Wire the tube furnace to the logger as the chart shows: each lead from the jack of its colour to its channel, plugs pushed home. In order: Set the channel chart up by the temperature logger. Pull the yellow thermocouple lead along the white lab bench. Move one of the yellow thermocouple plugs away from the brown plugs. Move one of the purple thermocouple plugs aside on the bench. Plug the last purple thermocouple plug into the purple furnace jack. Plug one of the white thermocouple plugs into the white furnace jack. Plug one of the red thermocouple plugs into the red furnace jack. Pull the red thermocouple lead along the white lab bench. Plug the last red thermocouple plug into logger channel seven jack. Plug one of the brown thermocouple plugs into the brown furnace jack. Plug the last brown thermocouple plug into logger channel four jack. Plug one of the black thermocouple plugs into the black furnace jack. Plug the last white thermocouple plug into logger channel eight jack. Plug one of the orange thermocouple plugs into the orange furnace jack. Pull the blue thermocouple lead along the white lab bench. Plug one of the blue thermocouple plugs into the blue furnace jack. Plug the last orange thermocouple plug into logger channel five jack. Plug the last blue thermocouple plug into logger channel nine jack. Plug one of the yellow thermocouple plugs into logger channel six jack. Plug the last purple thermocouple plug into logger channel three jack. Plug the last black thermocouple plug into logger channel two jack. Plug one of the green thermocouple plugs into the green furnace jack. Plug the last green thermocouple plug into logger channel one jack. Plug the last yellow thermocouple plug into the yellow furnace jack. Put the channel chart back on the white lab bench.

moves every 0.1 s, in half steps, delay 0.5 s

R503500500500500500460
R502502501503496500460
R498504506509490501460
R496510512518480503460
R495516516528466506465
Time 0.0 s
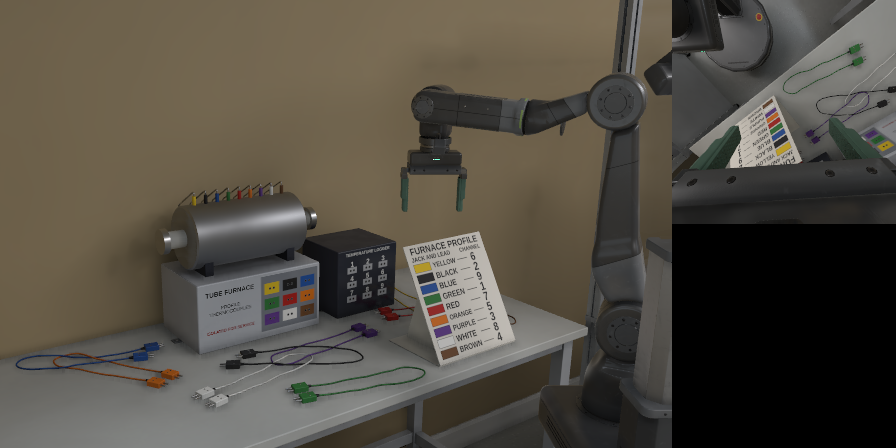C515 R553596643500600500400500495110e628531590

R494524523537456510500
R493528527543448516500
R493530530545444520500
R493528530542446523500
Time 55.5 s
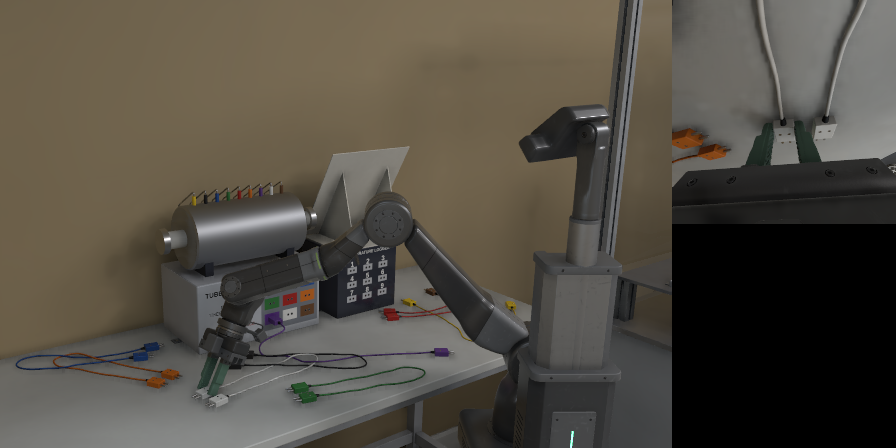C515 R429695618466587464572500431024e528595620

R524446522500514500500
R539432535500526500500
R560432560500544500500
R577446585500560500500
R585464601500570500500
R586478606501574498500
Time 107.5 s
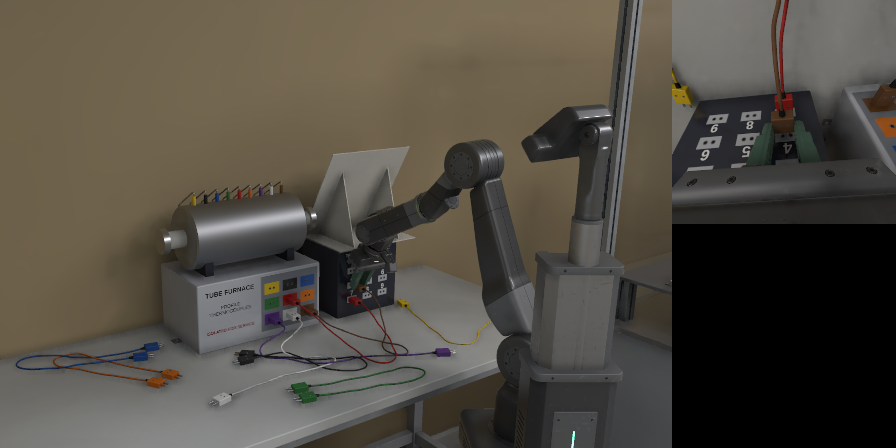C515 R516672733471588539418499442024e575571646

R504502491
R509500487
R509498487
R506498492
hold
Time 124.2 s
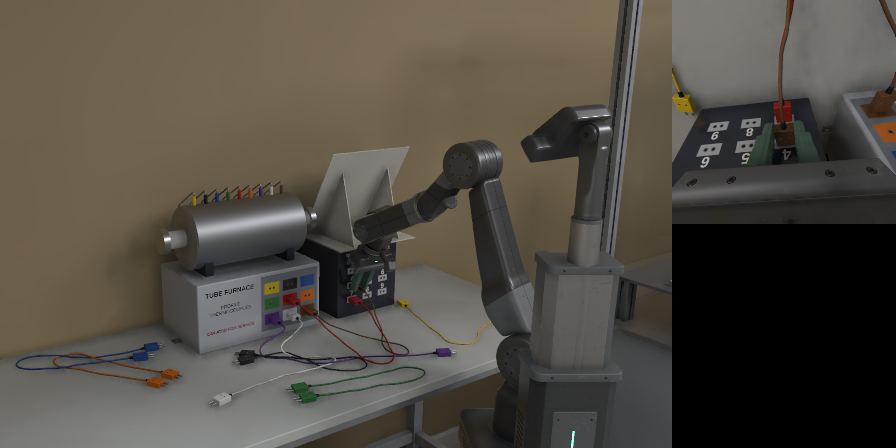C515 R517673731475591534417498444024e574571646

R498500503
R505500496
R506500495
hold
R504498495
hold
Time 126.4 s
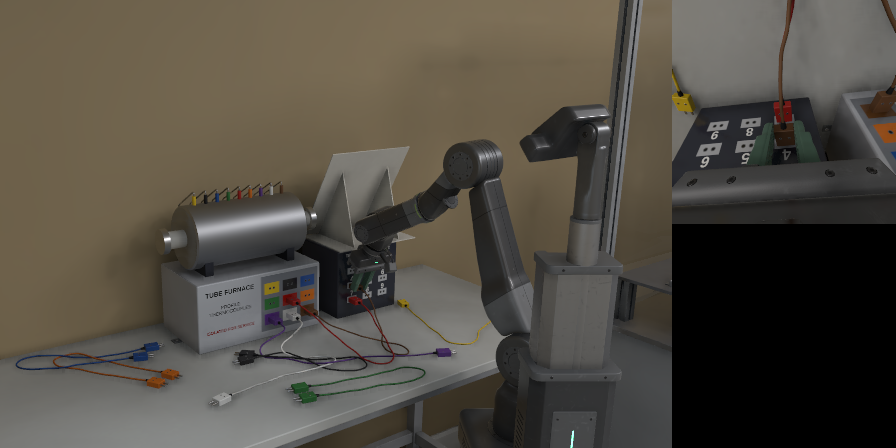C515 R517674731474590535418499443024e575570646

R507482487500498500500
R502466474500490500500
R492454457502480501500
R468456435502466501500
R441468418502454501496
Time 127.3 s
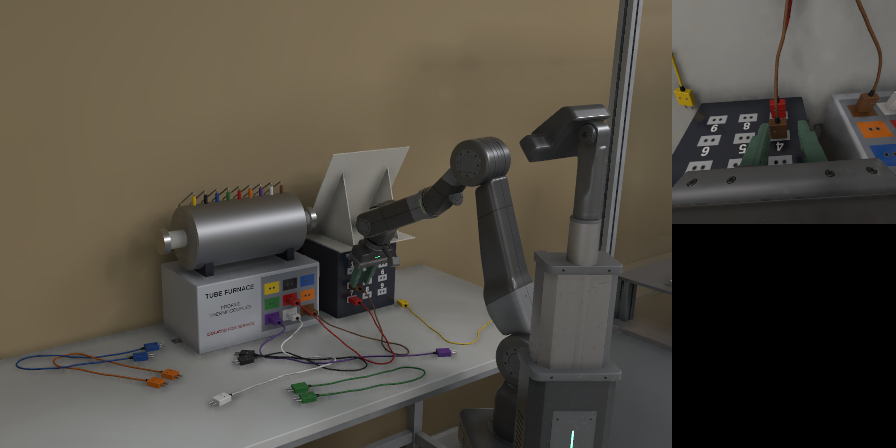C515 R516666724470589533424499435034e580567638

R409500410500446503500
R406502408500446503500
R406504408499448504500
R410504413499448504500
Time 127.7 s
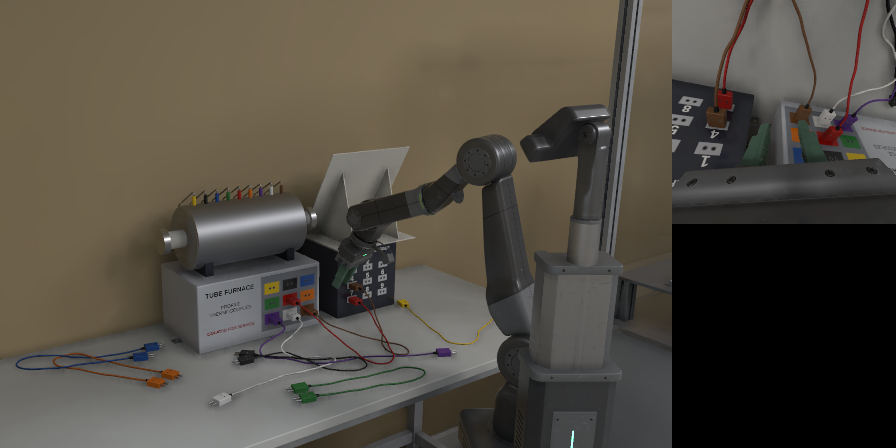C515 R499663706459589521453499412030e578567634

R412510417499448504500
R411520418500448503500
R417538428500454503500
R432558441499462502500
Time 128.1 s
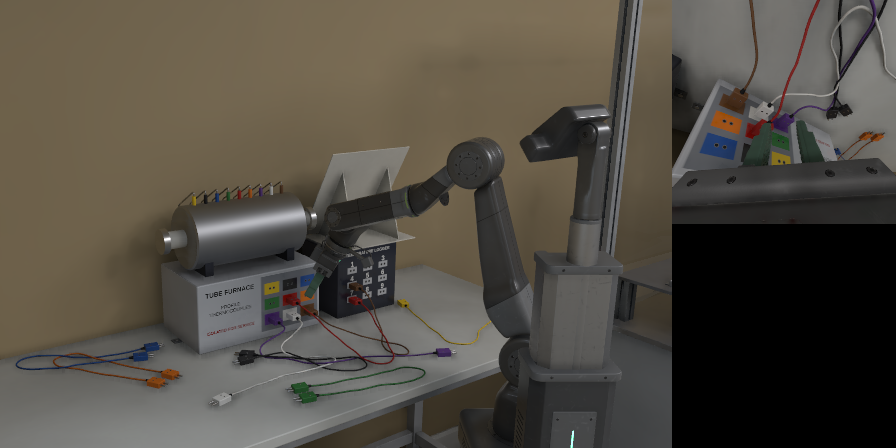C515 R479663686453588504491500400030e570569633

R452564461498472503500
R472560480498482503500
R486544492499492502500
R494530498500496500500
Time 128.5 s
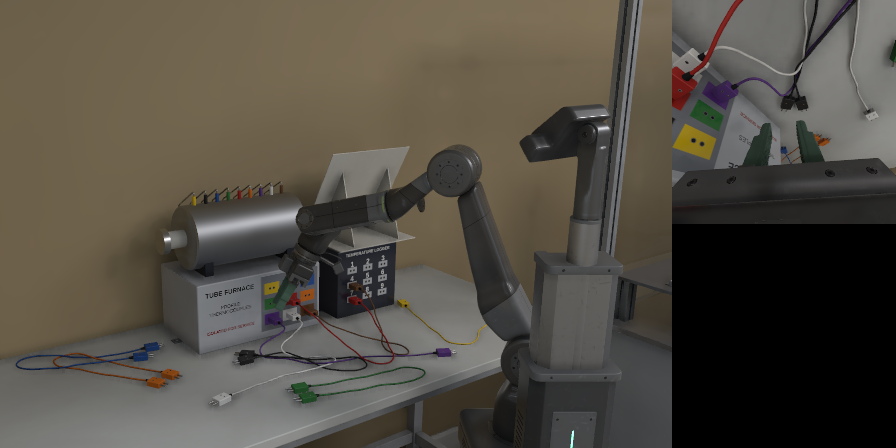C515 R460667669453587487528501404030e557575633

R498516499
hold
hold
hold
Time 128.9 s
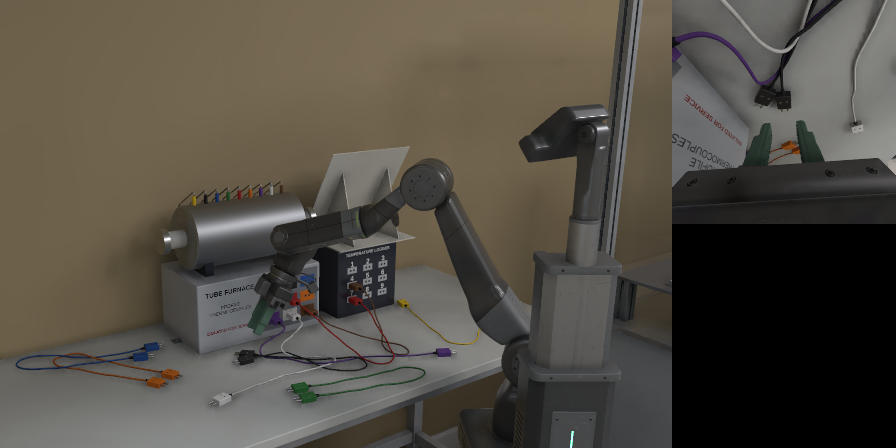C515 R451680662455587478545500410030e547581635

R498500499
R492506497
R484514491500502500500
R475520487500504500500
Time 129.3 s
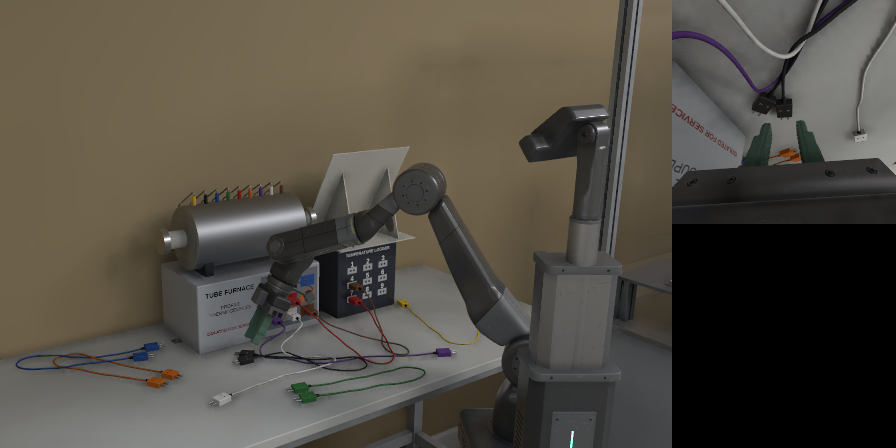C515 R450683661456587477546500411030e545582636

R472528485500506503500
R473534486
R482534487500502500500
R489528492
R495518496
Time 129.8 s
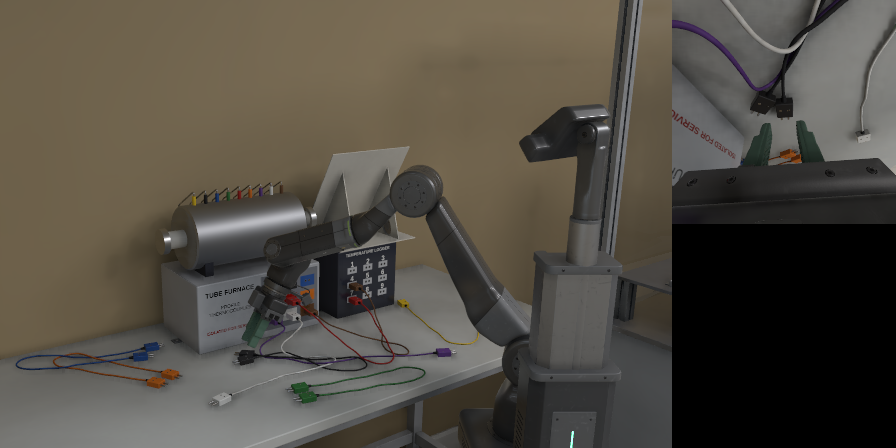C515 R446686660455587478544500410030e542585635

R500510500
R509504501
R515500503
R519498508
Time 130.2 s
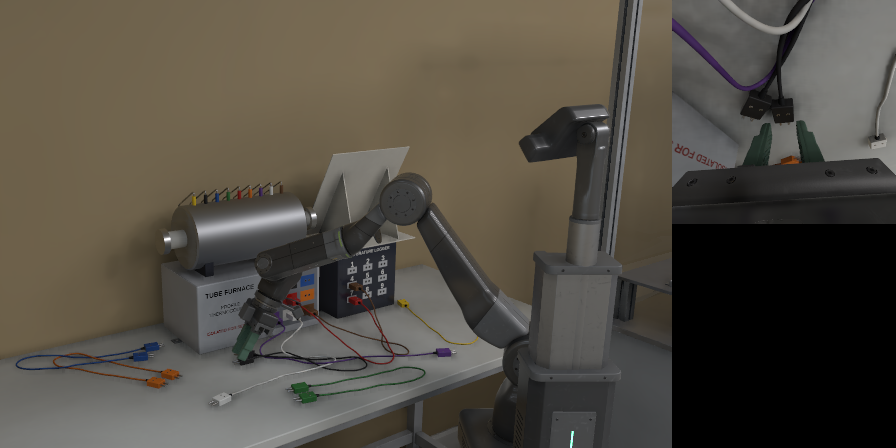C515 R442693657455587479542500409030e537589635

R520498510
R516500509
R511498505
R508500503
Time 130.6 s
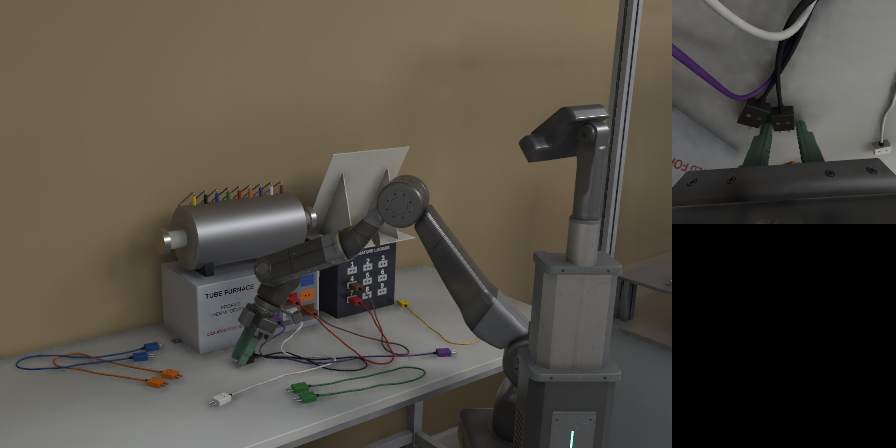C515 R443694657455586479542500409030e537589635

hold
hold
R501498498500500500470
hold
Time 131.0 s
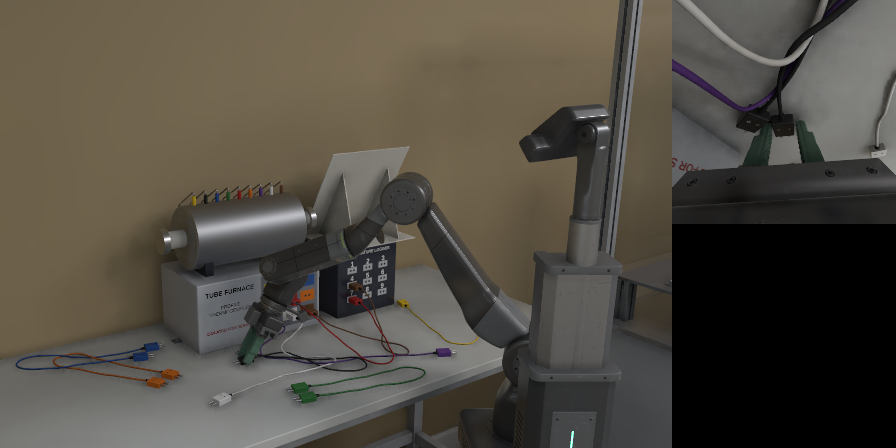C515 R446694659454586479542500409030e539588636

hold
hold
hold
hold
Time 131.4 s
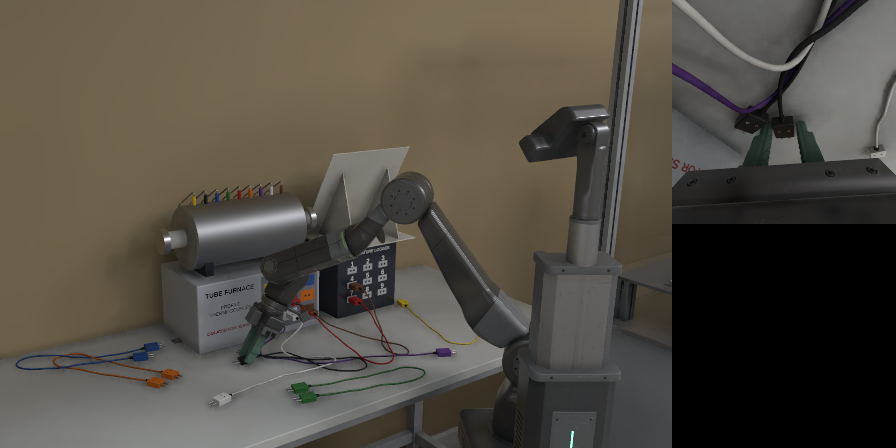C515 R446694659455587479542500409030e539587636

hold
hold
R504488501500502500500
R509472501
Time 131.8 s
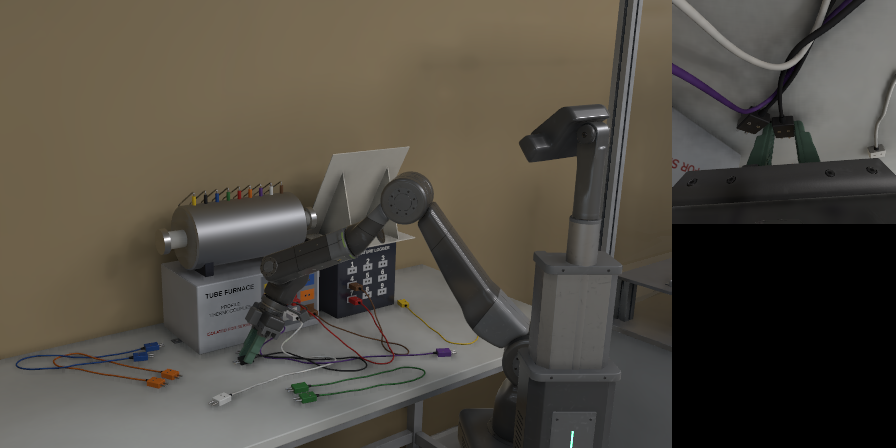C515 R446694659455587479542500409024e539587636

R515448506500502500500
R521428512500506500500
R530410519500514500500
R540402526500526500500
R552406537500542503500
R561422549500556503500
R563444556500564500500
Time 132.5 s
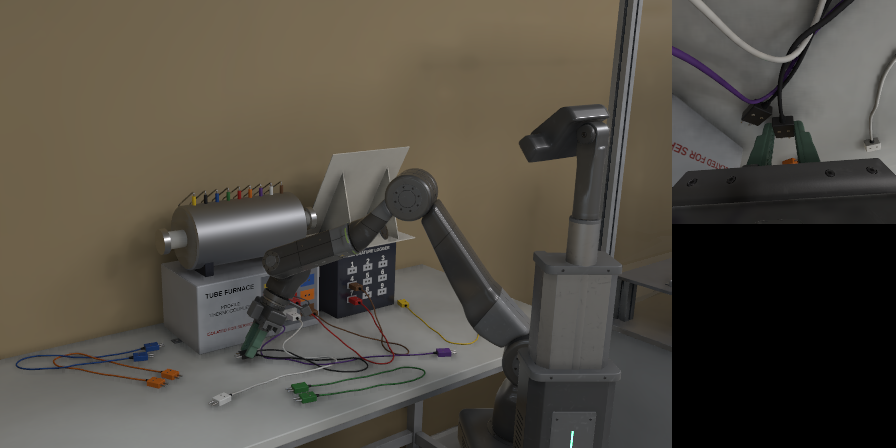C515 R448687660454587480541500409024e545583635

R558464559500568500500
R554480559500570500500
R553488556502570501500
R555492557503570500500
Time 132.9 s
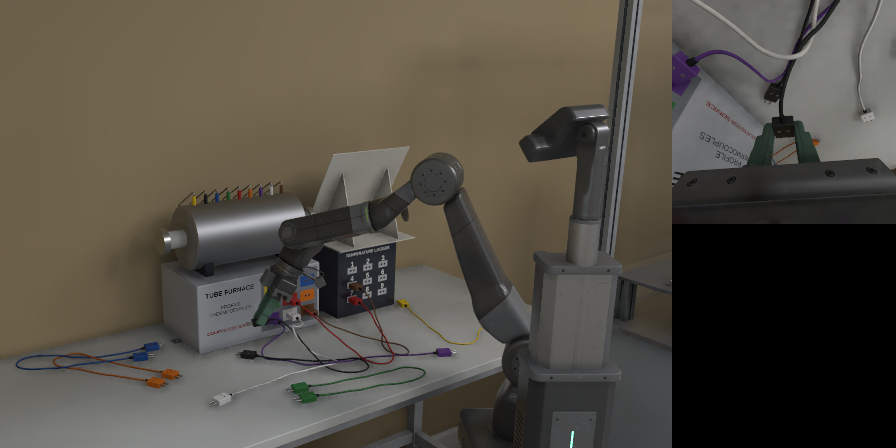C515 R457668667450586491518500402024e561572631

R554496559502568501500
R542502558503564502500
R529506553506556505500
R507510545506540505500
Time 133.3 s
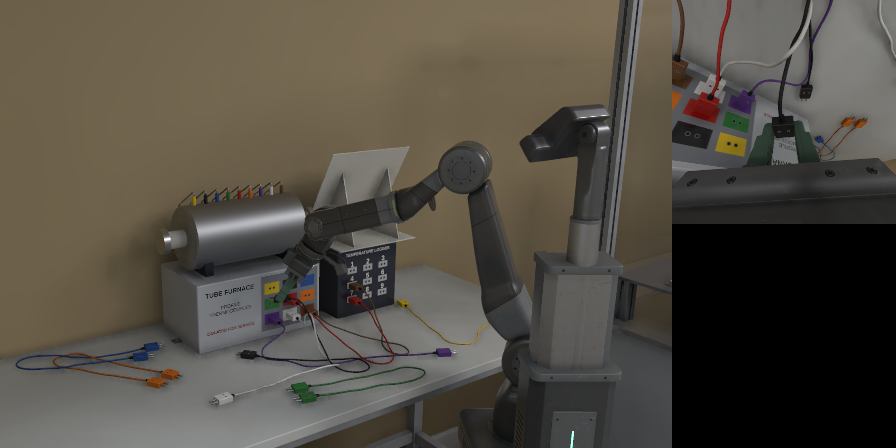C515 R469661679451586516469500405024e570568627

R492512539506524505500
R485508531505512504500
R488502521
hold
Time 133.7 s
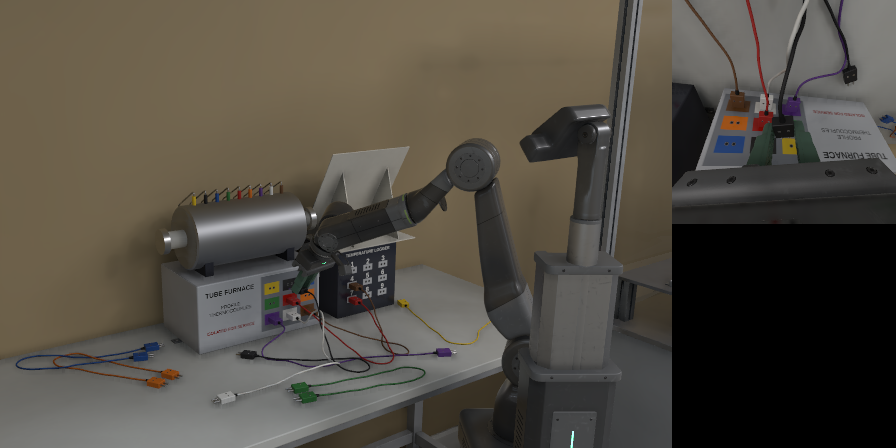C515 R479660692463585538428500430024e570568628

hold
R503500500
hold
hold
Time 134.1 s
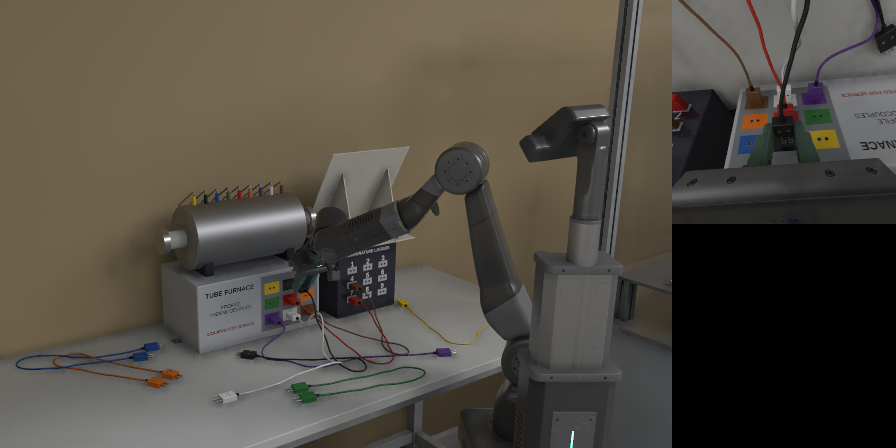C515 R477662699468582547418501443024e565570630

hold
R500498500
R498500499
R497500500500502500500
R496500502
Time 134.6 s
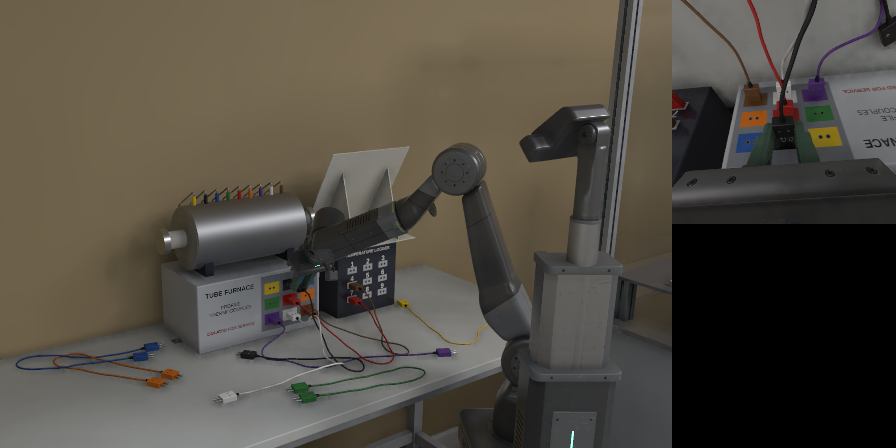C515 R477662700468582547418501443024e565571631

R496498505
R496498505
R497498508
R496498509
R497498508
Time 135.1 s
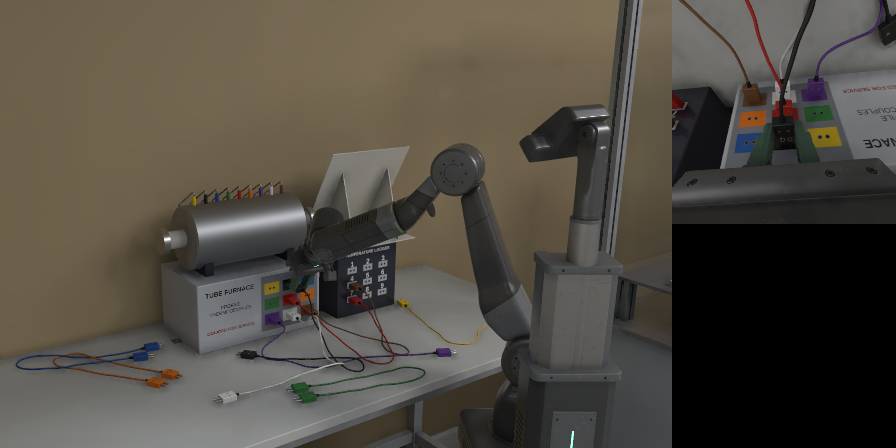C515 R476662700468582547418501443024e564571631

R499498504
hold
hold
hold
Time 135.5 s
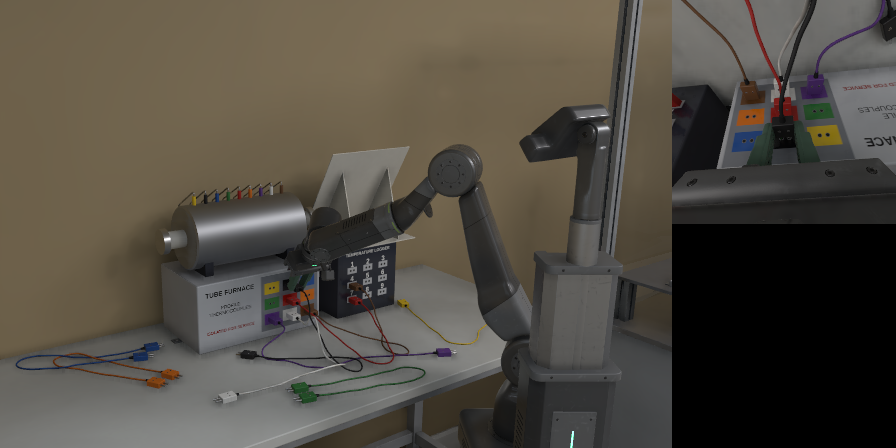C515 R475662702468582547418501443024e563572632

R499498504
R495498506
R493498510
R493498510
R493498510
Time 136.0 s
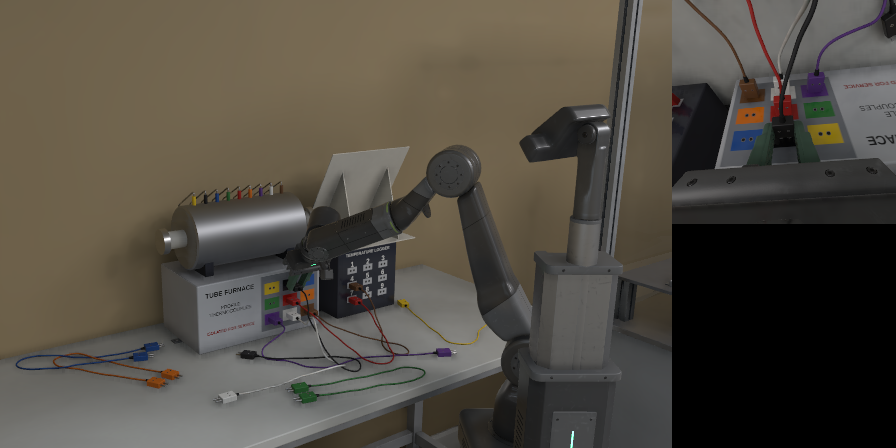C515 R474662702468582547418501443024e562572632

R491498513
R489498515
R489500515
R492500511
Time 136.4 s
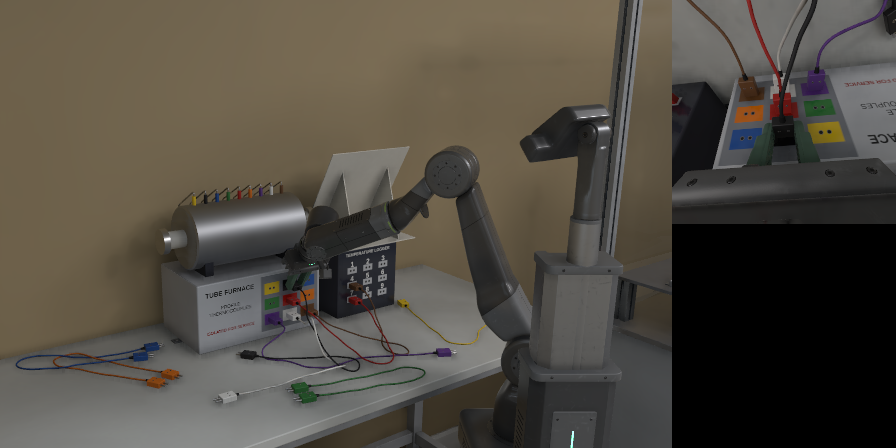C515 R474662703469583547417501444024e561573633

hold
hold
R499500502
R504500495
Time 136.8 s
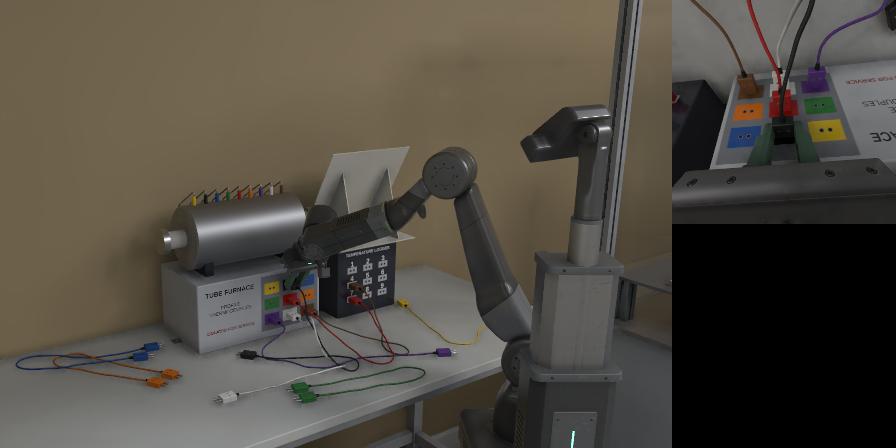C515 R473662704469583547417501444024e560573633

R505498494
hold
hold
R503498500500500500500
hold
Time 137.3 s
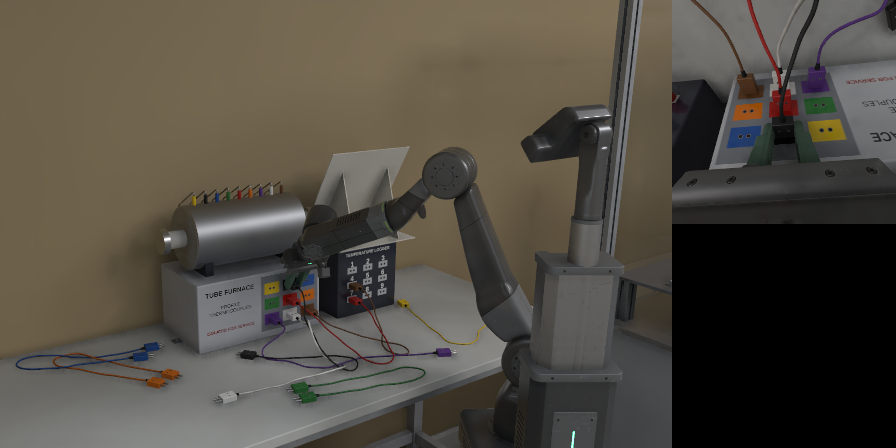C515 R473662704469582547417501444024e561573633

hold
hold
R502498497500500500515
hold
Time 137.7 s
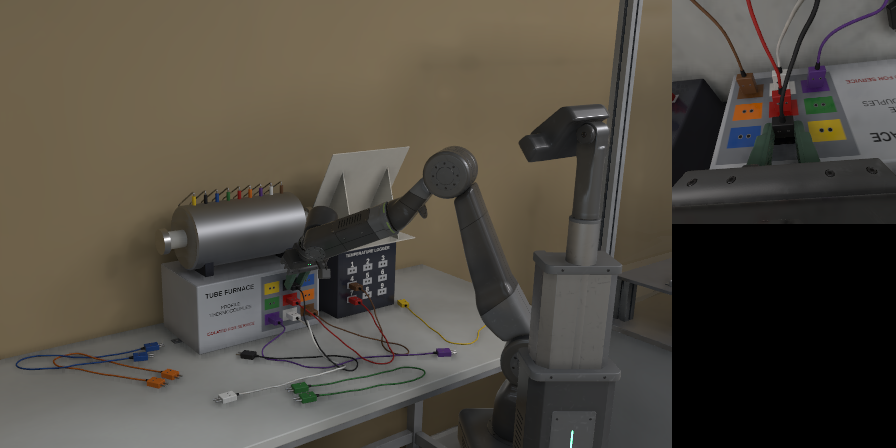C515 R473662704468582547417501444024e561573633

hold
hold
R502494497500498500500
R505484489498496499500
R507474473495490496500
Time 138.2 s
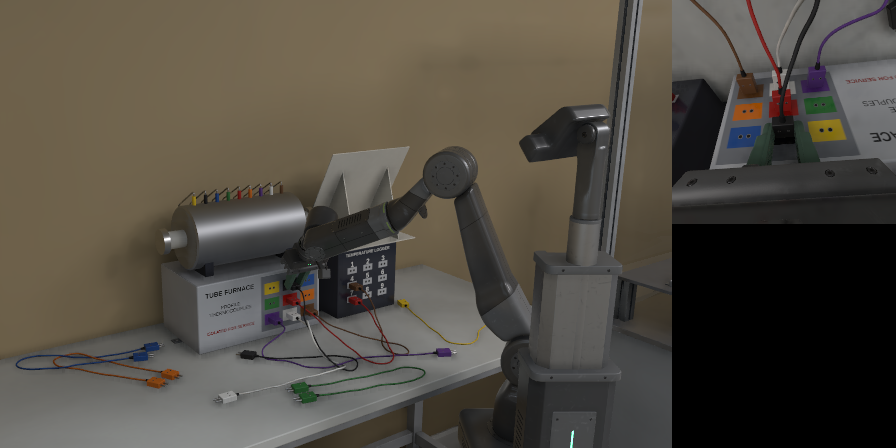C515 R473662704468582547417501444034e561573633

R503468448494478495500
R495470422494464495500
R483484397495452496500
R474502382497444498500
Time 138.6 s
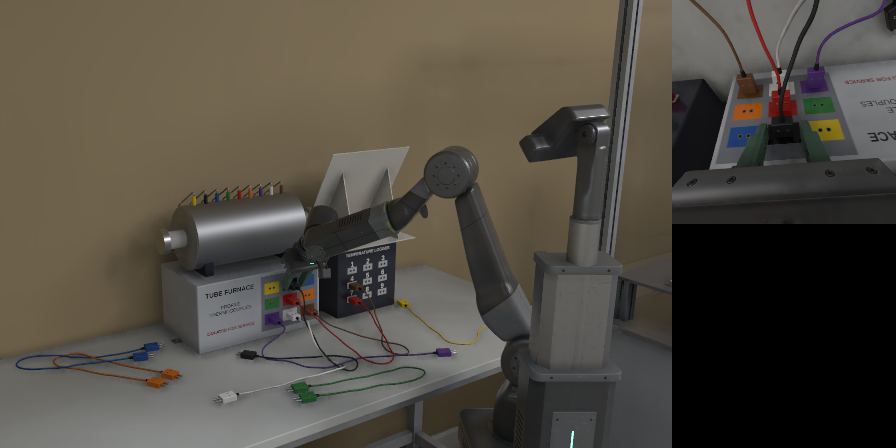C515 R473661703468582547418501442039e562572632

R466514377498440499500
R464522375498438499500
R465524374498440499500
R465524374498440499500
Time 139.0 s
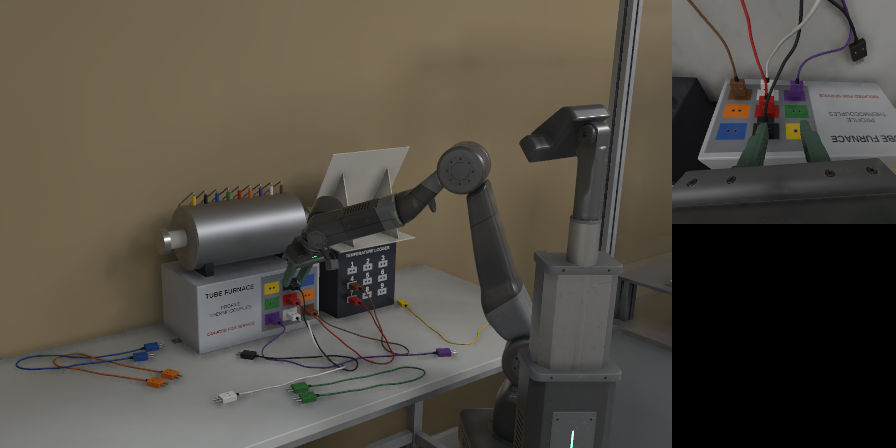C515 R472656688461585535434500424039e569569627

R461524373498440499500
R457524375498440499500
R456524377498440499500
R457532382500442500500
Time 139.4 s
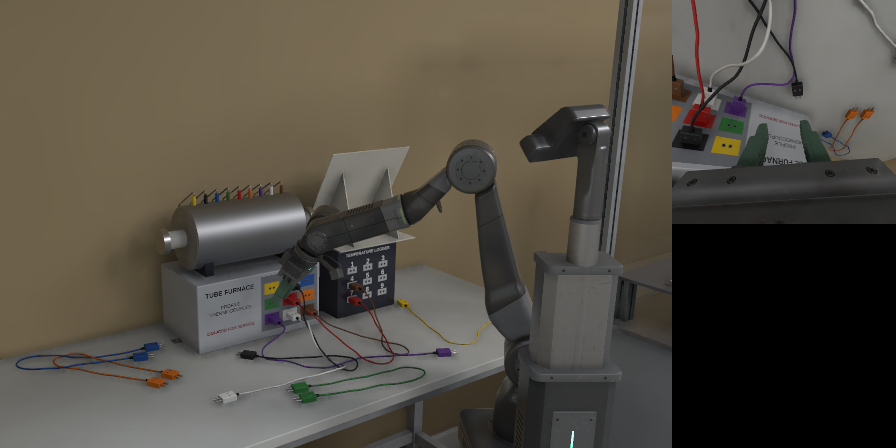C515 R464660661451586515473501404039e570568622

R457546395500446500500
R462558419498454499500
R472562450498468499500
R482556474497480500500
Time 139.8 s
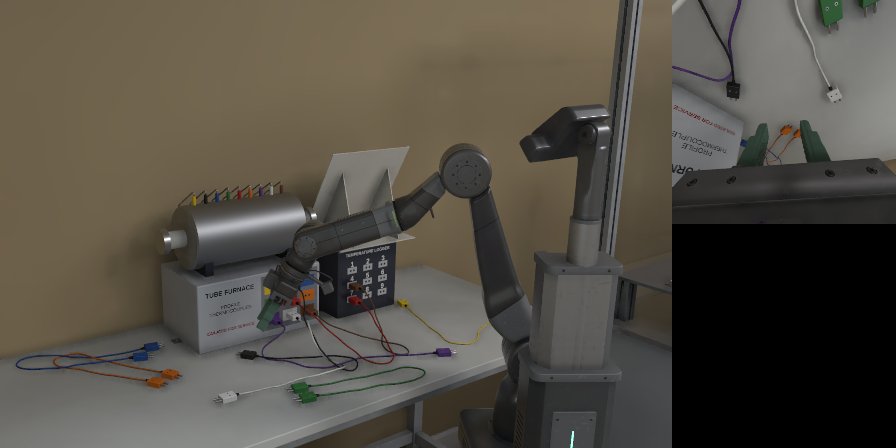C515 R455665635450586492516501401039e563570618

R488538489499490502500
R494522495500496500500
R498508499500498500500
R502502501
